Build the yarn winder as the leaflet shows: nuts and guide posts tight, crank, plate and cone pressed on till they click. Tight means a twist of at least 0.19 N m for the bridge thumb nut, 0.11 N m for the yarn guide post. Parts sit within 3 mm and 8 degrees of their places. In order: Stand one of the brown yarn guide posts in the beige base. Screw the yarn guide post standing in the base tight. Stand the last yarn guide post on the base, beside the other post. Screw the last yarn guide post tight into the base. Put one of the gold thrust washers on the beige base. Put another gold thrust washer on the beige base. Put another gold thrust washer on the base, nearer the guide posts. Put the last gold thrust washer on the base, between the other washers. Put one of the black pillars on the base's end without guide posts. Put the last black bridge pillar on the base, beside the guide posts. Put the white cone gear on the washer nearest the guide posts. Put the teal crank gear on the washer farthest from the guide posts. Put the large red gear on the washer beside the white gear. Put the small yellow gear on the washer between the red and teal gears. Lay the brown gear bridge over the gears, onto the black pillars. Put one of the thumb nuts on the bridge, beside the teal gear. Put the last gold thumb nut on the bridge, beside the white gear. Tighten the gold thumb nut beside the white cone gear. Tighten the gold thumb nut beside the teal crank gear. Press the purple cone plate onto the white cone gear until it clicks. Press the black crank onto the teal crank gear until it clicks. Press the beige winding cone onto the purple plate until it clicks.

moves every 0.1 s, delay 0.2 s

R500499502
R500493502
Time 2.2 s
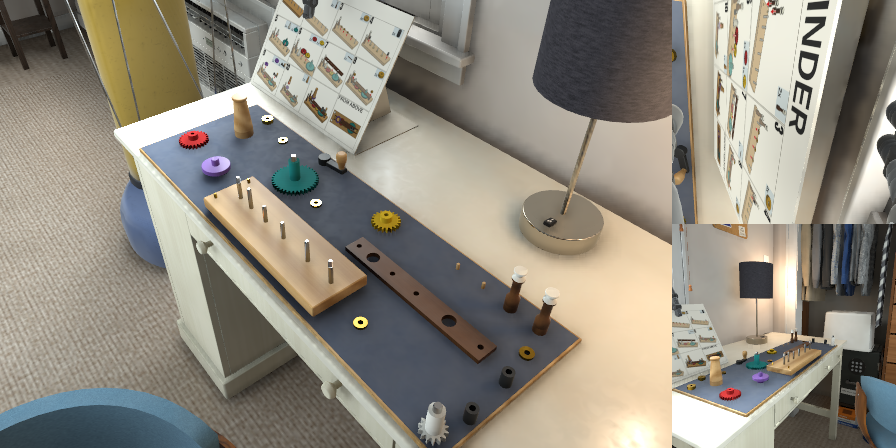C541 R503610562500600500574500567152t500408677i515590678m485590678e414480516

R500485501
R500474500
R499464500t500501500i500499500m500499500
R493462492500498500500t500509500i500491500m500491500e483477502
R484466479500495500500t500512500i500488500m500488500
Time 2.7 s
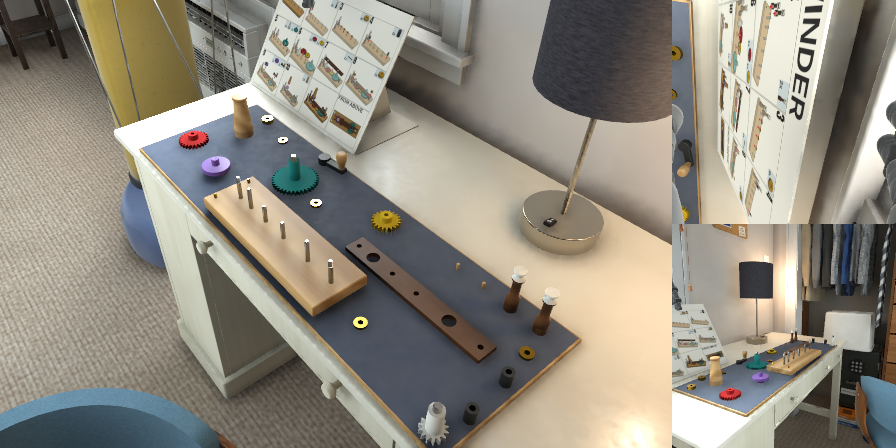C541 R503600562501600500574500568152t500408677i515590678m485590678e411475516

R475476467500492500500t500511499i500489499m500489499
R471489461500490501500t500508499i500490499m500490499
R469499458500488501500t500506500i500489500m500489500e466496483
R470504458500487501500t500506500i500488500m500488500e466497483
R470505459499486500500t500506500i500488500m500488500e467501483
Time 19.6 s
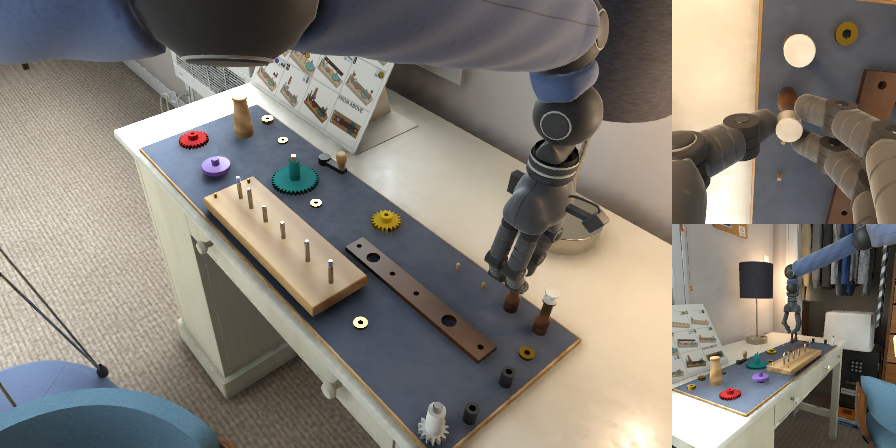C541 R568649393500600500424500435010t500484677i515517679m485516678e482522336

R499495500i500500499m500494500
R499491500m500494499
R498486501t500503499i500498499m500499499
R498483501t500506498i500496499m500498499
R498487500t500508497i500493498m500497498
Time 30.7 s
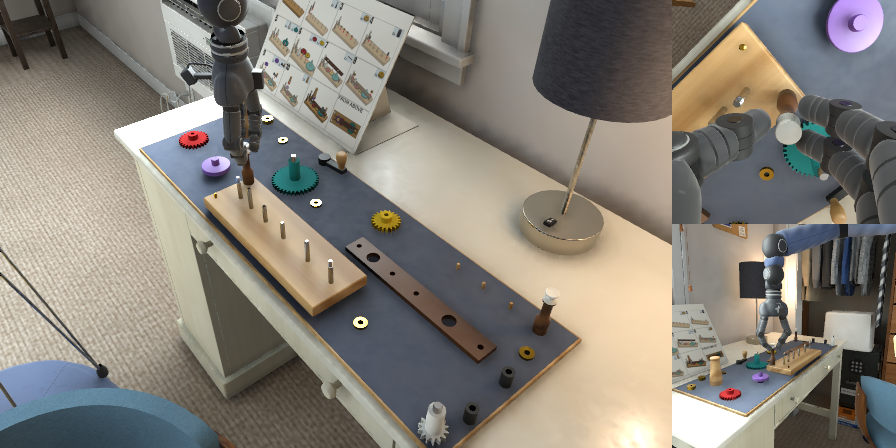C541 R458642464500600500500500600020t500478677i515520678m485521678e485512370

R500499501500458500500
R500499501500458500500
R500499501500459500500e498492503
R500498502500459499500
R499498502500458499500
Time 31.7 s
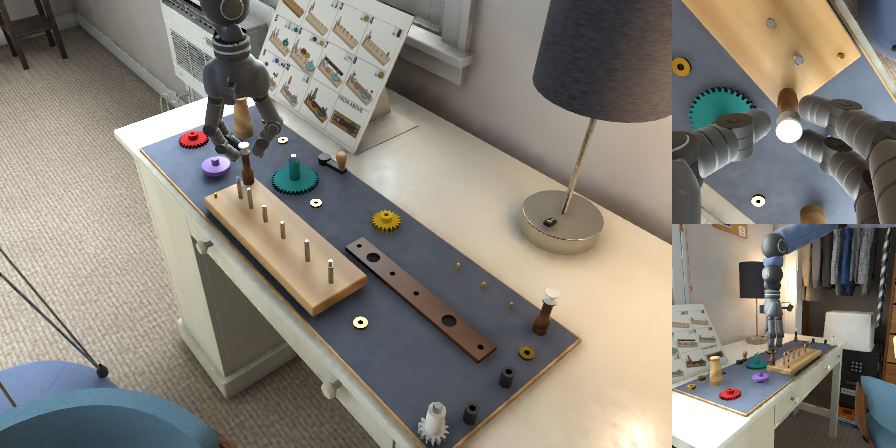C541 R459642465500600500400500492020t500478677i515520678m485521678e482502375

R498499501500459500500
R499498502500459500500e497491504
R498499501500458500500
R497499501500458500500
R497498501500458500500e497490504
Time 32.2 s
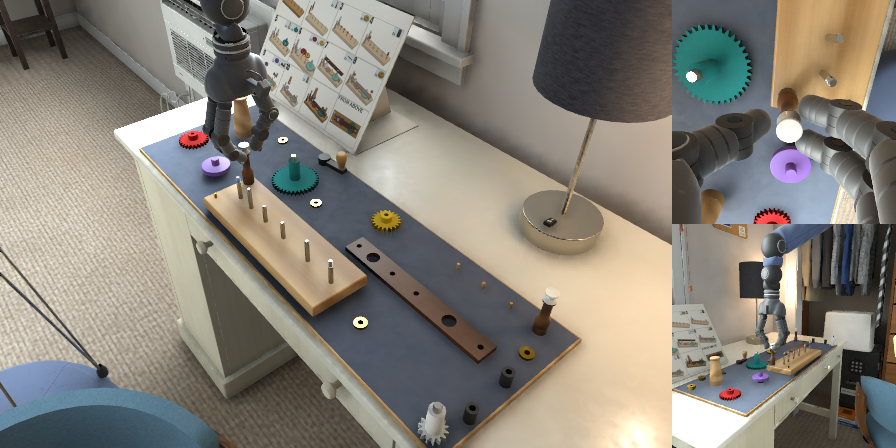C541 R459642466500600500429500430020t500478677i515520678m485521678e481497377

R498498501500459500500
R498498501501458500500e501504497
R497499501501458500500e504511493
R497499499500458500500
R497499499500458500500
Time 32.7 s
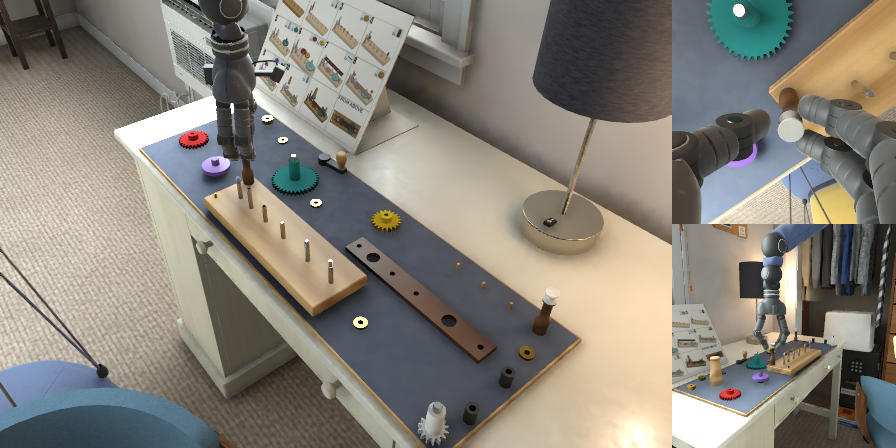C541 R458642466499600501500501400020t500478677i515520678m485521678e480494379

R497499500500459500500
R497499500500459500500e502506497
R498498500500458500500e503508495
R498499499500458500500
R498499499500459500500
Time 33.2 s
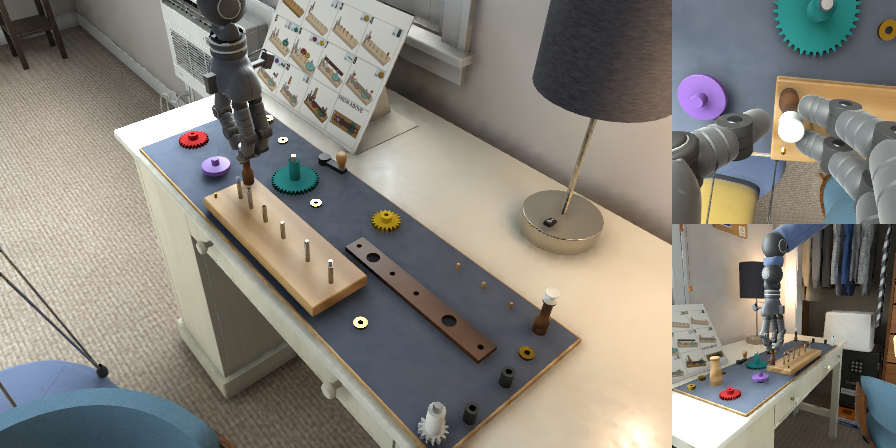C541 R457642466499600500570501429020t500478677i515520678m485521678e480494379

R498499499500458500500
R498498499500458500500e497491503
R499499499500461500500
R499499500500476500500
R499499500500492500500
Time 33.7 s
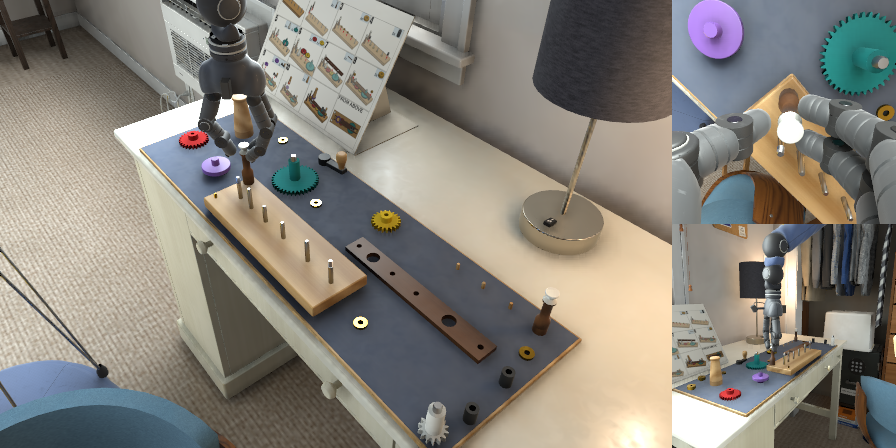C541 R457642465499600499600501499020t500478677i515520678m485521678e479491380

hold
hold
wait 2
Rt500506500i500495500m500494500
hold
Rt500506500i500495500m500494500
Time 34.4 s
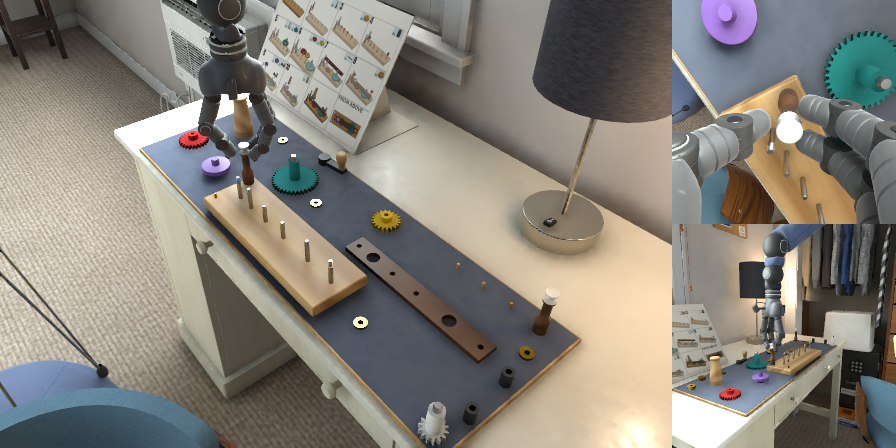C541 R457642465499600499599501513020t500478677i515520678m485520678e478490381

Rt500506500i500495500m500498500
Rt500503500i500495500
Rt500509496i500494497m500492497
Rt500516492i500489495m500486494
Rt500517491i500488494m500485493
R499499501500509500500t500515493i500490496m500487495
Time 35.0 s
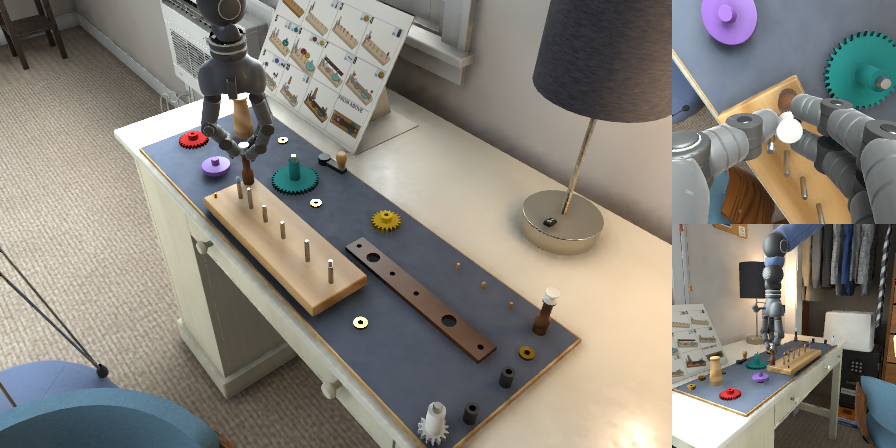C541 R457642465499600499599501513007t500485677i515514679m485515679e478489381

R499500502500526500500e503508496
R499500502500538500500t500515493i500491497
R499500502500542500500t500516493m500490497
R499500502500543500500t500517492i500490496m500489496e505513494
R499500502500543500500
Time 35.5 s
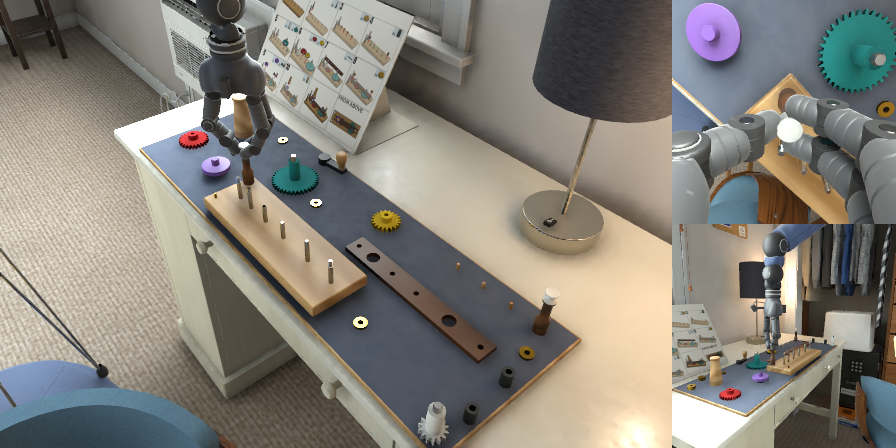C541 R457641465500600500596500473000t500488676i515510676m485510676e479493379

R499500502500543500500t500518491i500489495m500488495
R500500502500544500500e505513493
R500500501500543500500t500519490i500488495m500487495
R500500501501543500500
R500500501501543500500t500521489i500487494m500486494e504514492
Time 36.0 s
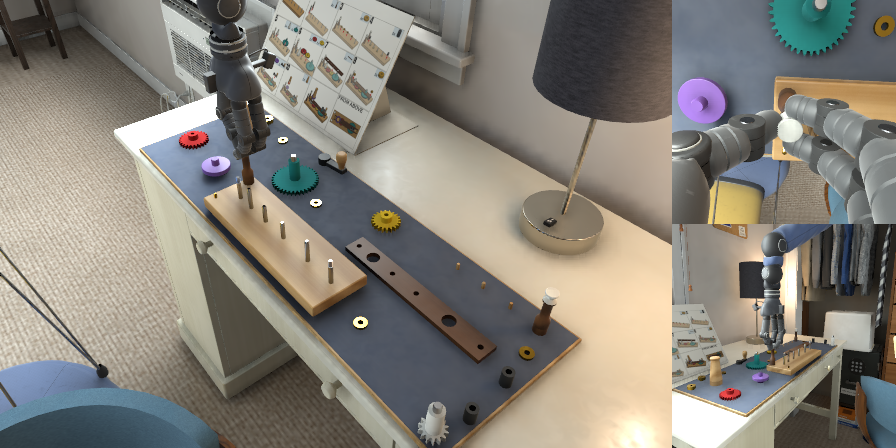C541 R458641466500600500555500416000t500488676i515510676m485510676e481497377

R500500501500543500500
R500500501500543500500e503511495
R500500500500543500500t500522488i500486494m500485494
R499500500500543500500
R499500500500543499500e504512493
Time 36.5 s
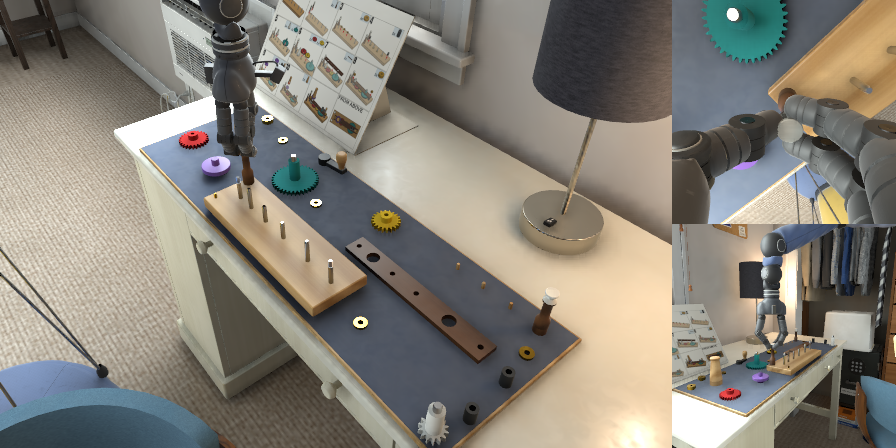C541 R458641466499600500479500402000t500488676i515510676m485510676e483502375

R499500500500543499500
R499500500500542500500e503511494
R499500499501543500500
R498500499500543499500e503510492
R498500499500543499500
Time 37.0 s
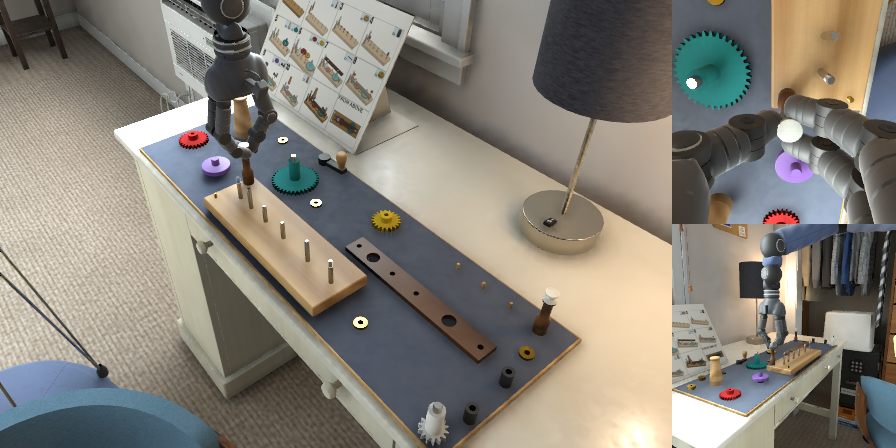C541 R459642465500600500415500447000t500488676i515509676m485509676e484508372

R498500500500542500500
R498500500500542500500e502510495
R498500499500543499500
R498500500500543499500
R498500500500543500500e501510498
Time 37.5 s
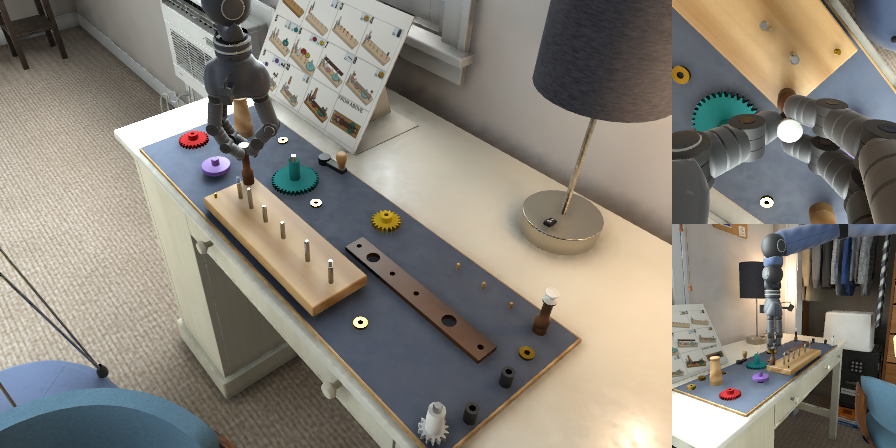C541 R459642465500600501403500523000t500488676i515509676m485509676e485513369

R497500500499543500500
R497500500499543500500e500500501
R497500500500543500500e498491503
R497500500500542500500
R497500501500542500500e501506498
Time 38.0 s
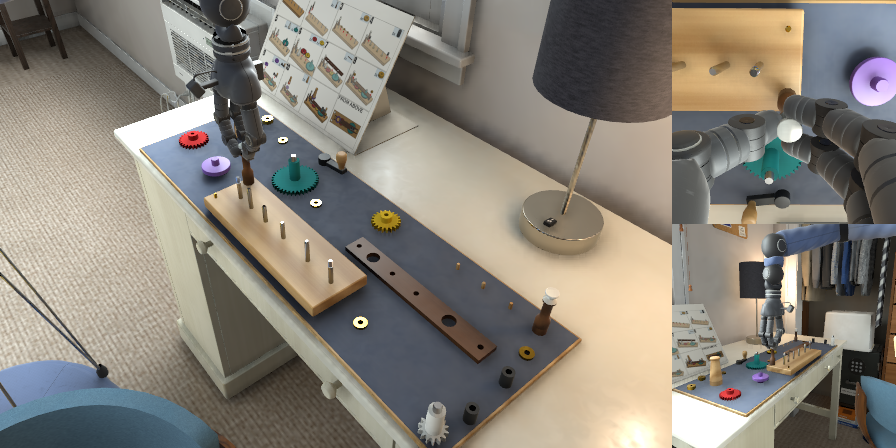C541 R458642464500600500449500586000t500488676i515509676m485509676e485515368

R497500501499543500500
R497500501499543500500
R497500502500543500500e501510499
R497500502500543500500
R497500502500543500500e500500501
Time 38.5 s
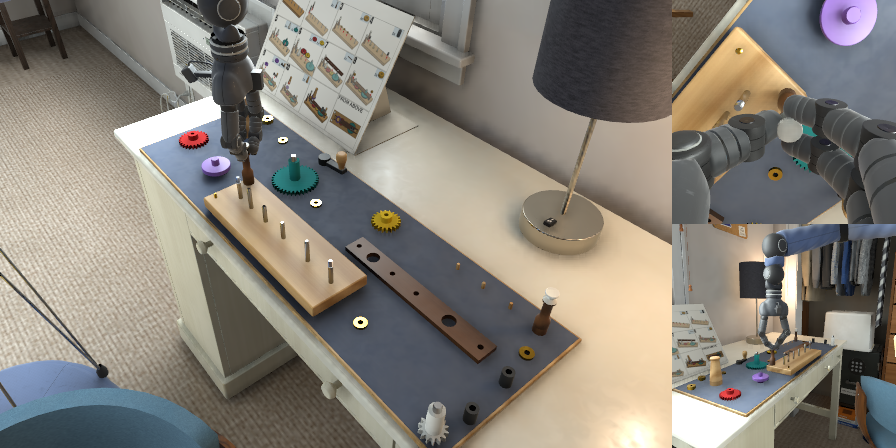C541 R458642464500600500533500594000t500488676i515509676m485509676e486517368

R497500502500533500500e498488505
R498500502500516500500
hold
R499500501500500501500
hold
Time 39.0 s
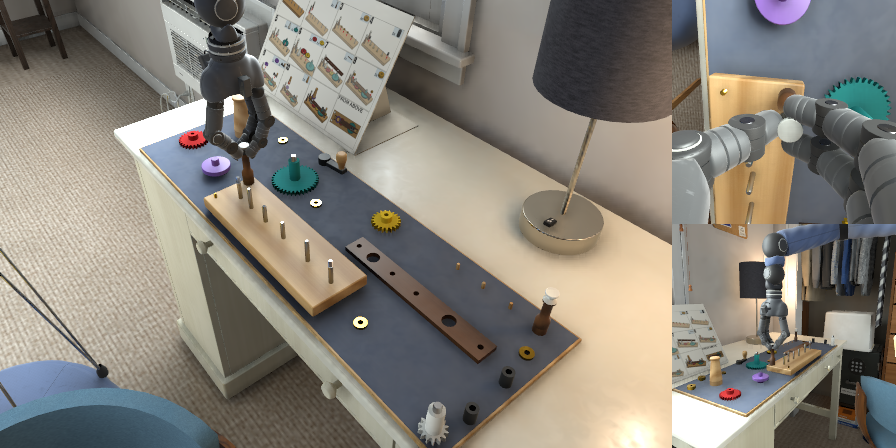C541 R457642465501600500577500564000t500488676i515509676m485509676e485514369

hold
Rt500520490i500489495m500488495
Rt500508495i500498498m500497498
Rt500495500i500508502m500507502
Rt500491501i500511503m500511503
Rt500490501i500512503m500512503
Ri500512503m500513503
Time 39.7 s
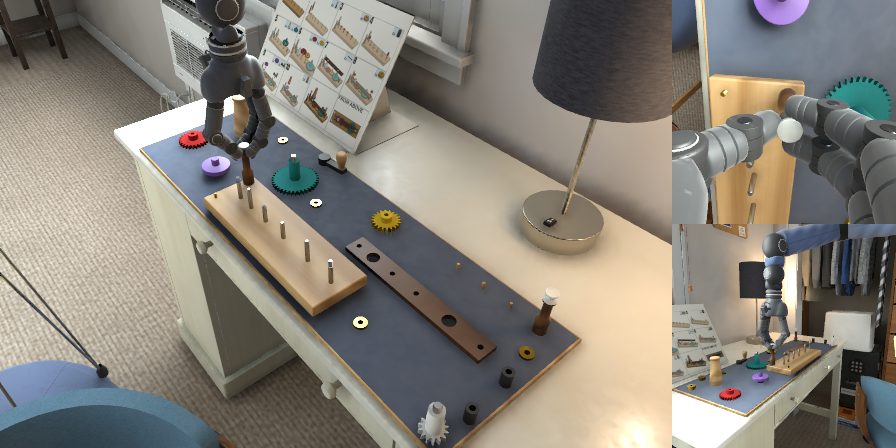C541 R457642464500600500577500564002t500485675i515510675m485510675e485515369

Rt500498501i500504501m500505501
Rt500501500i500499500m500501500
R499498500500490500500t500501500i500498499m500498499
R499498499500474500500e499495500
R500499499500462500500m500498500
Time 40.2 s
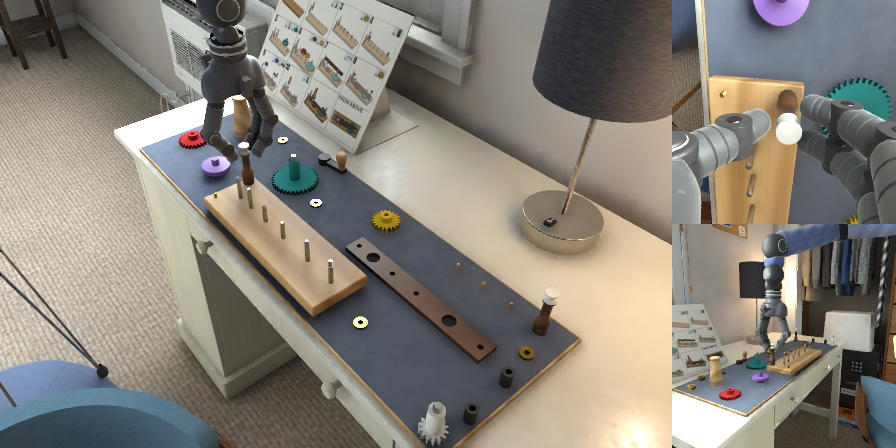C541 R457642465500600500576500565021t500478677i515521679m485522678e485515369

R500499500500458500500e498492503
R500499501500457500500
R500498500500457499500
R500498500500458499500e498491503
R500499501500458500500
